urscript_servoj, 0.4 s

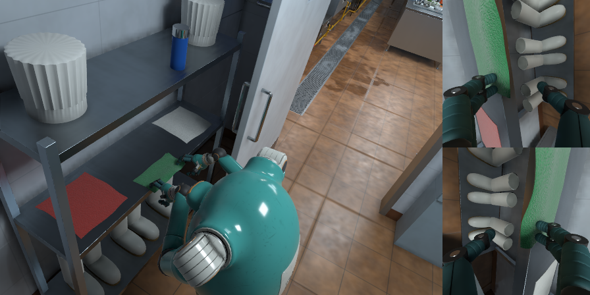R joints -1 21 16 110 38 -63 -22, 440 -382 768, 69 15 -71, 69 16 71, 67, tips 0 -44 145, 12 40 147, -12 40 146. L joints 33 -10 -52 81 -21 -72 52, 442 -161 768, 70 -19 -69, -67 18 -72, 67, tips 0 44 146, 12 -40 146, -12 -40 147. Torso joints 484. Camera -134 662 1950, 27 -72 -64, -86 -48 18
servoj([-0.0118, 0.3598, 0.2842, 1.9153, 0.6718, -1.1043, -0.3873]) # right
rq_move(120) # right
set_thumb([0.000, -0.044, 0.145]) # right
set_index([0.012, 0.040, 0.147]) # right
set_middle([-0.012, 0.040, 0.146]) # right
servoj([0.5753, -0.1689, -0.9152, 1.4147, -0.3720, -1.2493, 0.9034]) # left
rq_move(120) # left
set_thumb([0.000, 0.044, 0.146]) # left
set_index([0.012, -0.040, 0.146]) # left
set_middle([-0.012, -0.040, 0.147]) # left
set_torso([0.484])

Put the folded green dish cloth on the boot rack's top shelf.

servoj([-0.0577, 0.3328, 0.2982, 1.9026, 0.7766, -0.9400, -0.4947]) # right
rq_move(114) # right
set_index([0.012, 0.043, 0.146]) # right
set_middle([-0.012, 0.042, 0.146]) # right
servoj([0.5437, -0.1418, -0.9719, 1.4231, -0.5202, -1.1572, 1.0054]) # left
rq_move(113) # left
set_index([0.012, -0.043, 0.147]) # left
set_middle([-0.012, -0.042, 0.147]) # left
